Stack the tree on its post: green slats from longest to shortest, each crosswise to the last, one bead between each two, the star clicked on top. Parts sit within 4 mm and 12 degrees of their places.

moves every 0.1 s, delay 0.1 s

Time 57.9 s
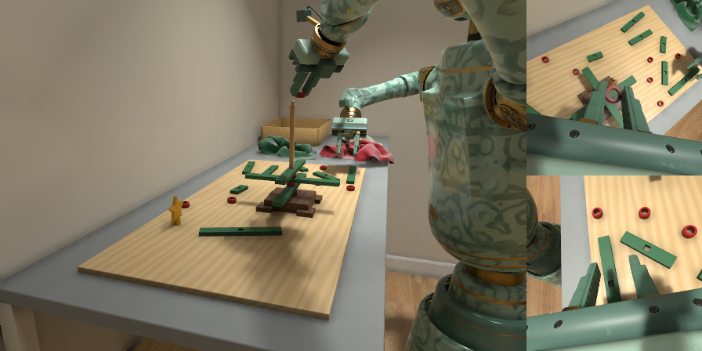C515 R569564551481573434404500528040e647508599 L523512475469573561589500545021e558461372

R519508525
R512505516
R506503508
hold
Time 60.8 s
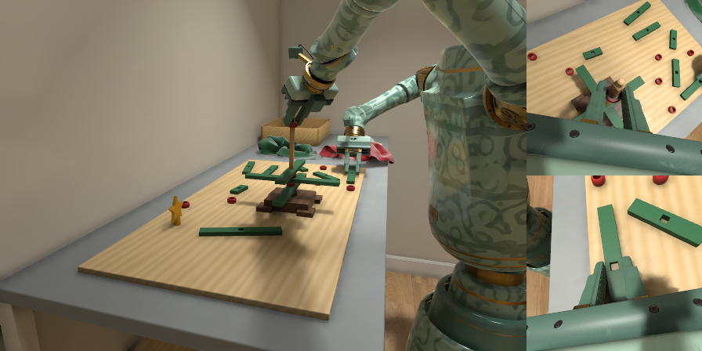C515 R573580551483573434403500525023e646508599 L520533482469573561589500546021e550465382

R499495499 L501548500
R497489498 L501541500e484528505
R491481495500502501500 L501529499500500500500e489522502
R485475491500504501500 L501517499e494514500
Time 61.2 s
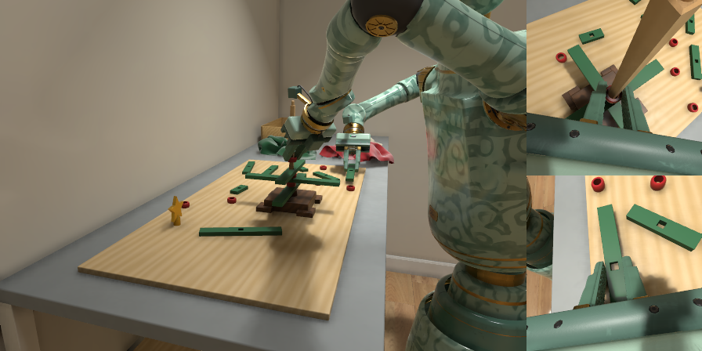C515 R572576551483573434403501526023e647508599 L520553482469573561589500546021e542477385

R479470488500509500500 L501508499e497507501
R474468485500514500500 L501504499499500500519e499503500
R471468484500516500500
R470468484500516500500
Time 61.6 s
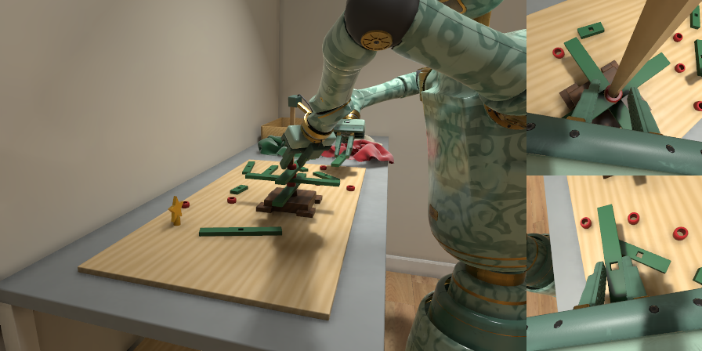C515 R560561544471574439410500544023e644508600 L520556482469573561589500546040e540482385

R469468484500516501500
R470470484499516501500 L500498499
R469469483499516500500 L503493496
R469470483500516500500 L505489491
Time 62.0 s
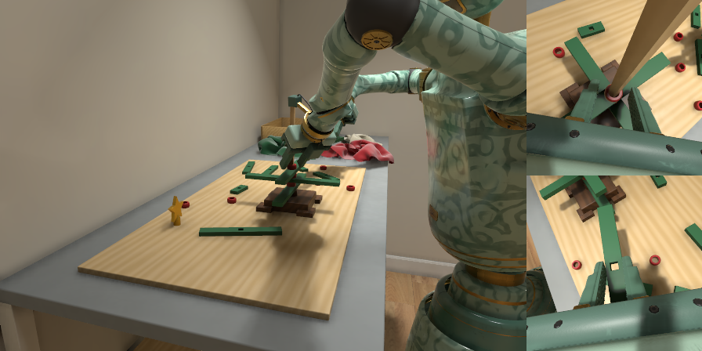C515 R546547537457573448423500564023e633508602 L520555481469573560589500546040e541481384

R469471483500516500500 L507486485500497499500
R469471483500516500500 L507485480499492499500
R469470482500516500500 L501488477497488498500e511486489
R470471481501516501500e451488492 L493493475496485497500e510485493
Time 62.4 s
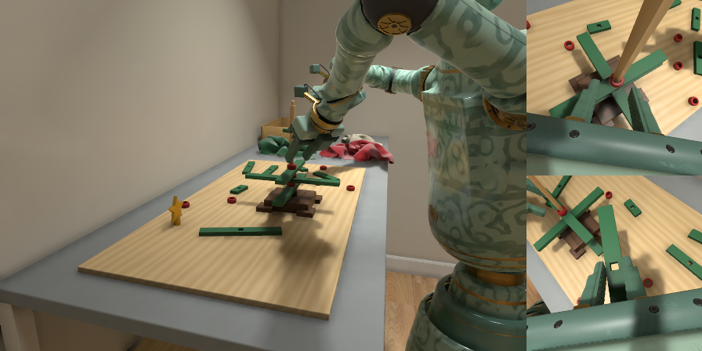C515 R532534529446573459441501581023e613507601 L522550473464575555584500555040e545476378

R471471480501517501500e450483487 L487496475496483497500e508489495
R472471478500517500500 L484499475496483497500e506492497
R473472476500516500500 L483500475496483497500
R475472474501516501500 L483500476496483496500
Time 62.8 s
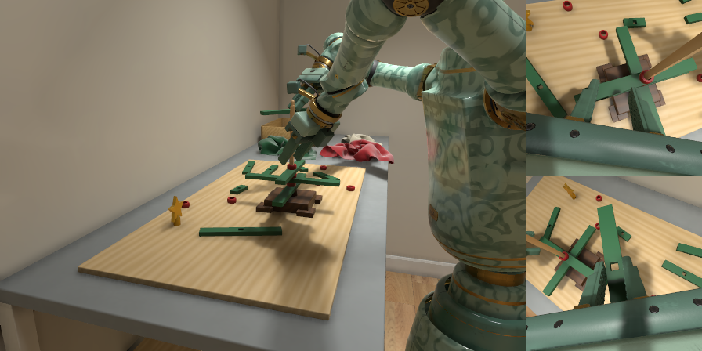C515 R520523521438573472460501592023e596502596 L516549463456579542569500572040e548472376

R480473471501516501500 L483500476497483496500
R484475468501516500500 L483502475497483496500
R490480465501515500500 L484506476497483496500
R497484463500515501500 L485510478498483496500e498501503
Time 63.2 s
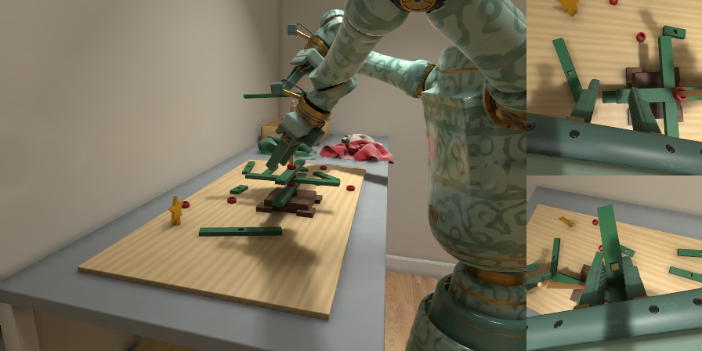C515 R512512508433574489484500599023e576490582 L509550452453584526548500588040e549471375

R506489461500515501500 L486515480498483496500e495505504
R514495461501515500500 L487518481498483496500e491515501
R517498461501515500500 L489521483498483496500e489519502
R518500461500514501500 L491522485499484496500e491513506
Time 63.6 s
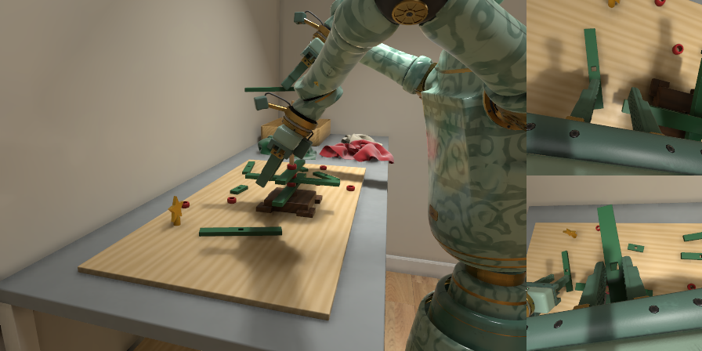C515 R516508488432573507510500600023e562474556 L502559443454588510521500598040e545477376

R518502464500514501500 L492523487499484495500
R516505470500512500500 L494521489500485496500
R512506478500509500500 L496516492500489497500
R507506488500505500500 L497510495500493498500
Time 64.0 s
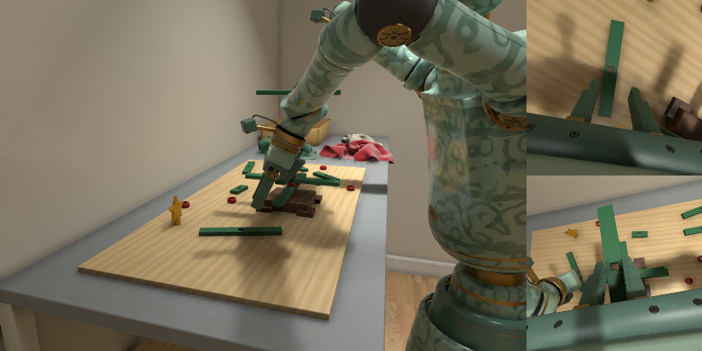C515 R523510474434573519528500596023e559468536 L498568438459591500499500600040e542482379

R503504496500502500500 L499504498
hold
hold
hold
R498500504
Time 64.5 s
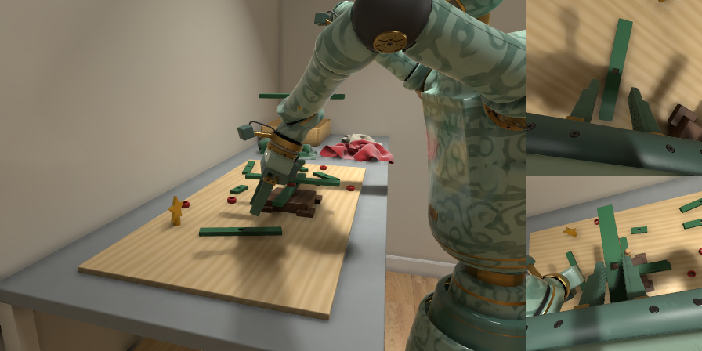C515 R523512473435573521530500595023e558468534 L498569437460591499496500600040e542483379

R495500509
R493500513
R493501513
R494502511
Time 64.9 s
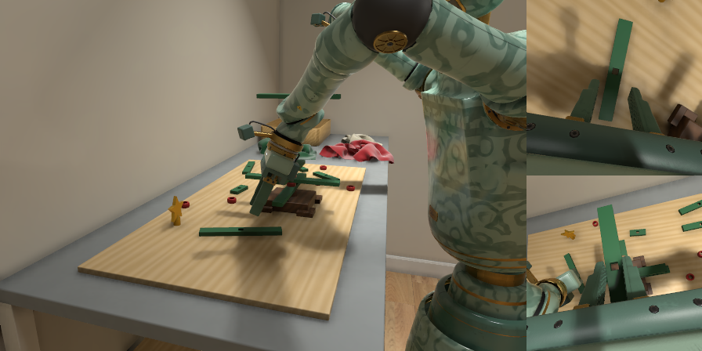C515 R521512477435573520530500595023e559470539 L498569437460591499497500600040e542483379

R496503507
R499505503
R501506501
R501506500
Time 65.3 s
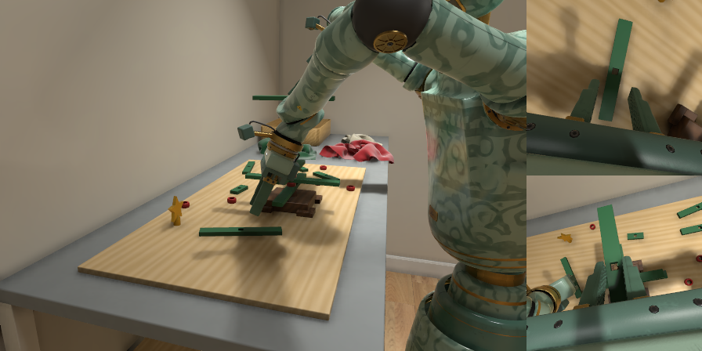C515 R519513480435573520530500595023e558471541 L498569437460591499497500600040e542483379

R501505500
R501504499
R501504499
R501504500
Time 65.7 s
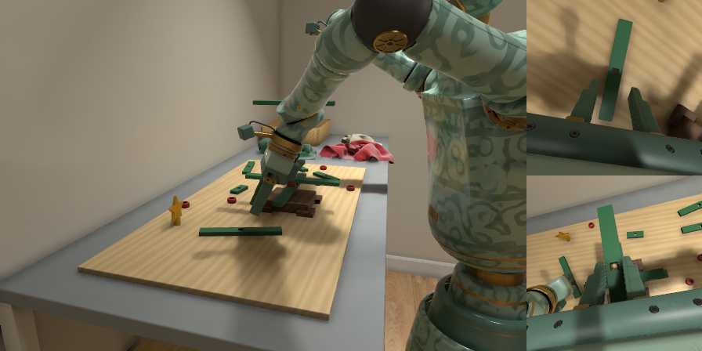C515 R519516480435573521530500595023e558472541 L498569437460591499497500600040e542483379

R501505500500500499500
hold
hold
R501499500
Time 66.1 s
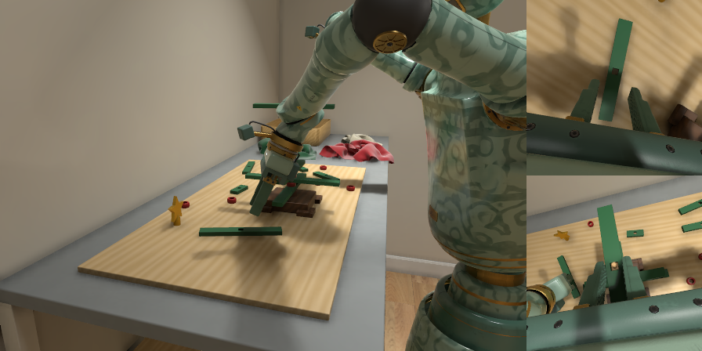C515 R519518480435573521530500595023e557473541 L498569437460591499497500600040e542483379

hold
R501500500
R501505500
R501512500
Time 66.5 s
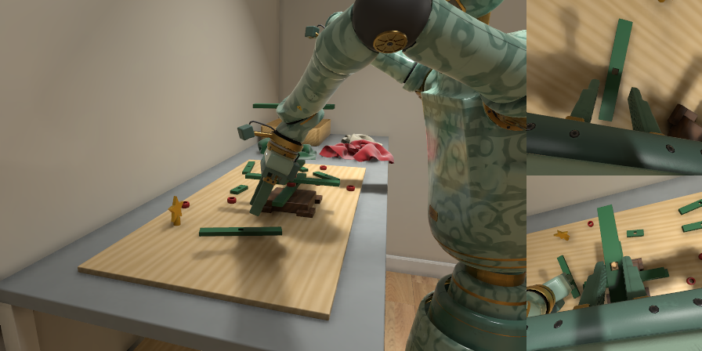C515 R519518480435573521530500595023e557473541 L498569437460591499497500600040e542483379

R501523500e497505498
R501533500e496506497
R502542500e494509496
R502547500e493511492
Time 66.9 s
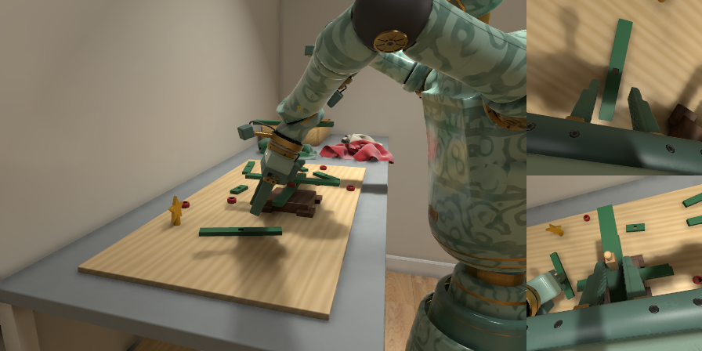C515 R519533480435573521530500595023e555477539 L498569437460591499496500600040e542482379

R502544500e492514491
R502538500e493512491
R502526500e497505492
R502515500e498503496
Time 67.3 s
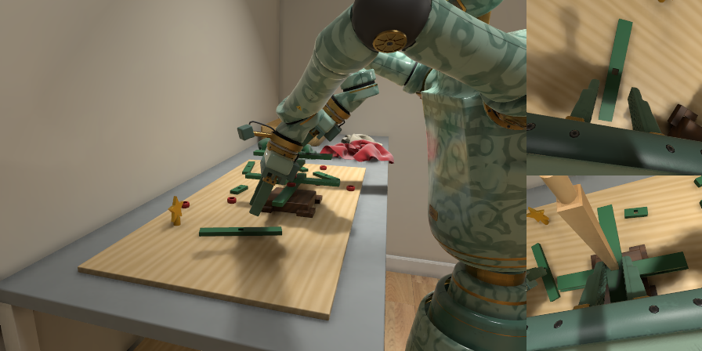C515 R519550480435573521530500595023e552481535 L498569437460591499497500600040e542483379

R502507500e499502498
R501503500500500499517e500500498
hold
hold
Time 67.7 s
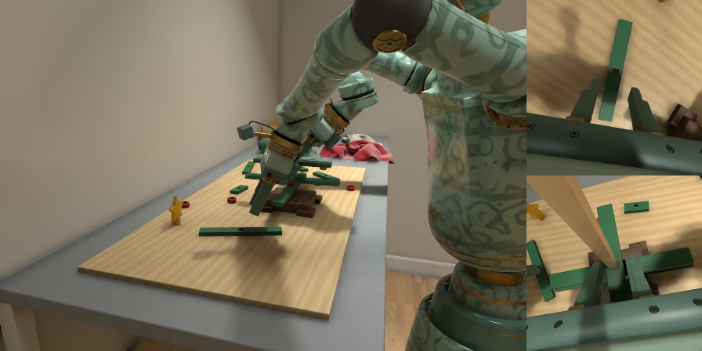C515 R519552480435573521530500595040e552481534 L498569437460591499497500600040e542482379

hold
hold
hold
R502498500
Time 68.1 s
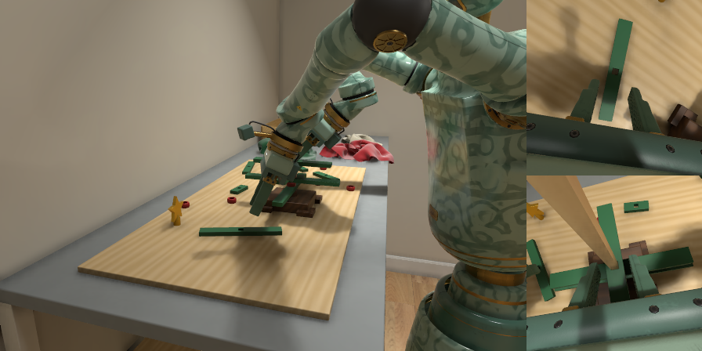C515 R519552480435573521530500595040e552481534 L498569437460591499497500600040e542483379

R506493498
R511488497
R517482497500497500500
R520475499500494500500
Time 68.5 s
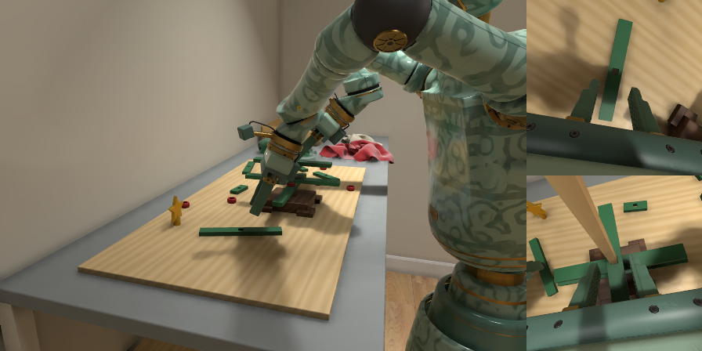C515 R522548479435573520529500596040e553479534 L498569437460591499497500600040e542482379

R516466507500490500500
R510459516500487500500
R505458524499485500500
R503460529500484499500
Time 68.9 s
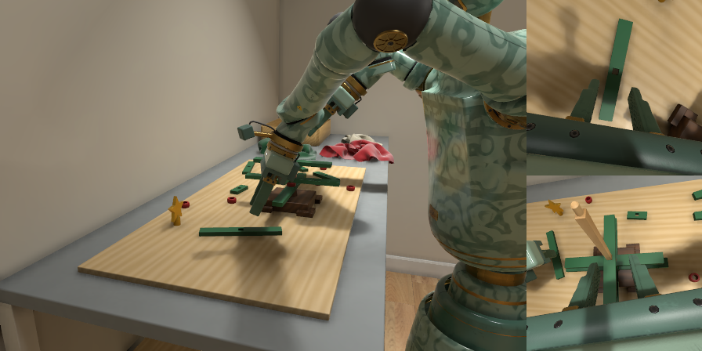C515 R529530485432573506510500600040e562470551 L498569437460591499497500600040e542483379

R503466535500484499500
R503473541500484500500
R503482546499485500500
R503490548499485500500
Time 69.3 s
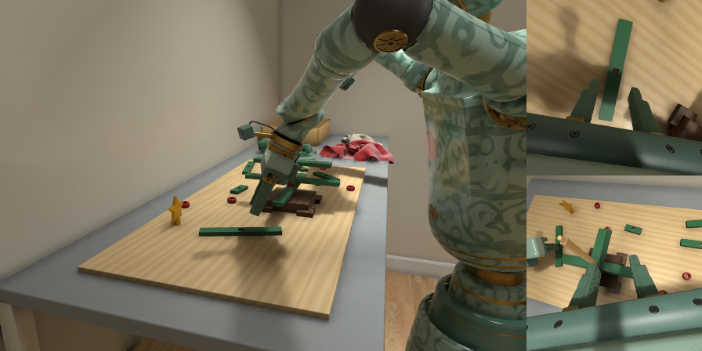C515 R530519500432573492488500599040e576472573 L498569437460591499497500600040e542483379

R503497548500484500500
R504504547500484500500
R504515545500485500500
R503525542500485500500
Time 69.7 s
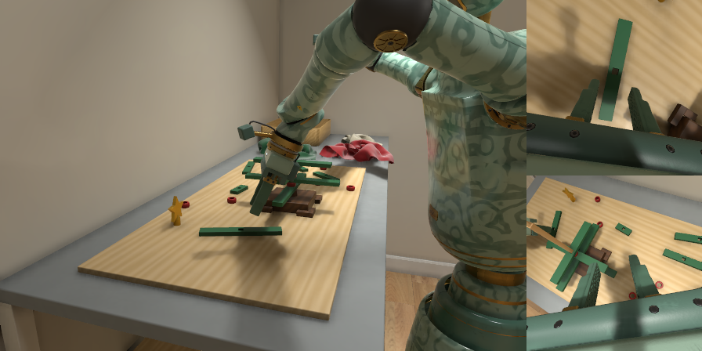C515 R532520524437573474462500592040e606494598 L498569437460591499497500600040e542483379

R503533536500484500500
R503538531500484500500 L500500500
R503542528500484500500
R503545525500485500500
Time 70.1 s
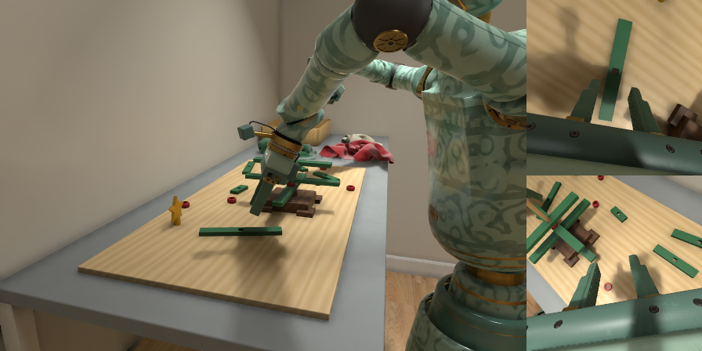C515 R532535538445573461443500582040e619504602 L498569438460591499497500600040e542483379

R503546521500485501500
R503547519500484501500
R503545518500485500500
R502544515500485500500
